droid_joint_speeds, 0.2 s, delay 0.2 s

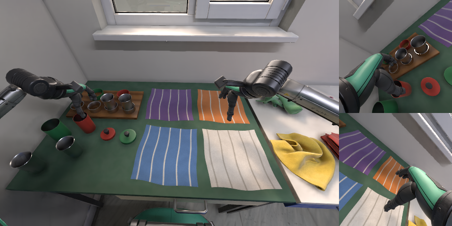R joints 57 60 -53 123 -135 79 -125, 495 -199 943, 0 0 -100, 100 0 0, 96, tips 15 -12 123, 21 106 124, 4 106 125, -13 107 122, -28 104 102. L joints 15 63 -6 113 51 -68 25, 504 362 915, 1 0 -100, -100 0 -1, 82, tips 15 2 124, 24 -95 125, 6 -95 125, -10 -40 66, -22 -39 59. Torso joints 259. Base. Camera 130 4 1309, 66 3 -75, 4 -100 0

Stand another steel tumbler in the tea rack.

[-0.01, 0.00, -0.01, 0.00, -0.01, -0.01, 0.00, 0.00, 0.000, 0.000, 0.000, 0.000, 0.000, 0.000, 0.000, 0.000, 0.000, 0.000, 0.000, 0.000, 0.000, 0.000, 0.000, -1.11, -0.57, 1.22, 0.51, 0.01, -0.20, -0.43, 0.15, 0.000, 0.000, 0.000, 0.000, 0.000, 0.000, 0.000, 0.000, 0.000, 0.000, 0.000, 0.000, 0.000, 0.000, 0.000, 0.005, 0.000, 0.000, 0.00]
